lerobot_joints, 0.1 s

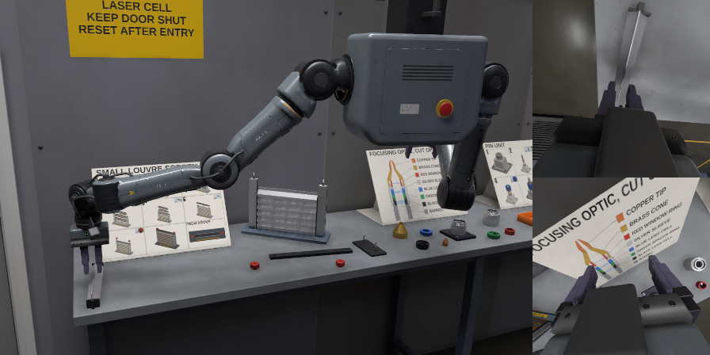R joints -1 -5 15 133 -16 -100 9, 455 -322 271, 52 -12 -85, -19 -98 3, 94. L joints -3 42 88 42 -35 -83 -48, 79 837 62, 0 -1 -100, 10 -100 1, 22. Torso joints 549. Base. Camera -1164 619 643, 95 -20 -26, -20 -98 2
{"right_j1.pos": -0.5, "right_j2.pos": -4.7, "right_j3.pos": 15.1, "right_j4.pos": 133.3, "right_j5.pos": -16.3, "right_j6.pos": -99.8, "right_j7.pos": 9.4, "right_grip.pos": 100, "left_j1.pos": -2.7, "left_j2.pos": 42.3, "left_j3.pos": 88.3, "left_j4.pos": 41.7, "left_j5.pos": -35.2, "left_j6.pos": -82.9, "left_j7.pos": -48.0, "left_grip.pos": 23, "t1.pos": 548.7, "forward.pos": 0.0, "left.pos": 0.0, "turn_left.pos": 0.0}

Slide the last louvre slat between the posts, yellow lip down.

{"right_j1.pos": -0.5, "right_j2.pos": -4.8, "right_j3.pos": 15.1, "right_j4.pos": 133.3, "right_j5.pos": -16.3, "right_j6.pos": -99.8, "right_j7.pos": 9.3, "right_grip.pos": 100, "left_j1.pos": -2.6, "left_j2.pos": 43.6, "left_j3.pos": 85.3, "left_j4.pos": 36.9, "left_j5.pos": -32.5, "left_j6.pos": -78.7, "left_j7.pos": -48.8, "left_grip.pos": 23, "t1.pos": 548.7, "forward.pos": -0.1, "left.pos": -0.1, "turn_left.pos": 0.0}
